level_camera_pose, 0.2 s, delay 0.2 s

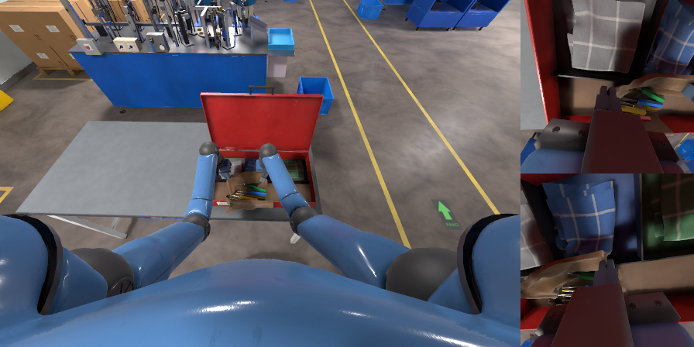R 24 794 487, -5 99 11, 100 5 -2, 2. L -175 782 473, 17 98 4, 99 -17 -3, 4. Base. Head 0 58. Camera 1671, 0 85 53, 100 0 0
R506699372495599511600505498002 L456695368517598504599483497004 B500500500 E500500

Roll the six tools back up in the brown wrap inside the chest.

R508698376494598519600506499000 L458695370513599506599487497002
